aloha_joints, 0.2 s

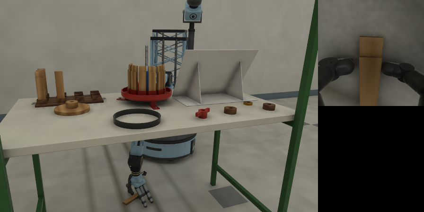R joints -3 87 2 69 -6 24 -59, 780 44 5, -1 -1 -100, 39 92 -1, 40, tips 0 -38 159, 30 120 162, 0 26 158, -30 120 160. Torso joints 65. Base. Camera 2087 636 1063, -91 -30 -28, -32 95 2
[-0.045, 1.521, 0.032, 1.211, -0.102, 0.420, -1.030, 0.26, 0.000, -0.038, 0.159, 0.030, 0.120, 0.162, 0.000, 0.026, 0.158, -0.030, 0.120, 0.160, 0.065, 0.000, 0.000, 0.000]

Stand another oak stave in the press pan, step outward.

[-0.037, 1.531, 0.042, 1.202, -0.103, 0.415, -1.042, 0.17, 0.000, -0.030, 0.155, 0.030, 0.111, 0.169, 0.000, 0.019, 0.156, -0.030, 0.112, 0.166, 0.064, 0.000, 0.000, 0.000]
